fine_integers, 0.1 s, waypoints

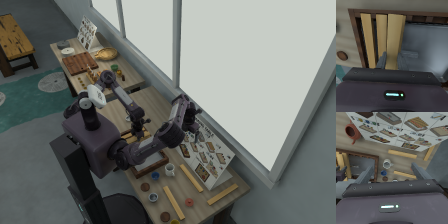R 463 -298 314, 0 0 -100, 0 -100 0, 110. L 378 72 88, 4 19 -98, -29 -94 -19, 29. Base. Camera -346 -873 1440, 54 49 -69, 67 -75 -1
46261,-29769,31449,31387,-6,32,11000,37797,7199,8788,-29145,4433,-204,2896,0,0,0

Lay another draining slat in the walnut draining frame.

46255,-29804,31447,31426,-4,-16,11000,36599,2736,8325,-29016,4218,-176,0,82,34,10
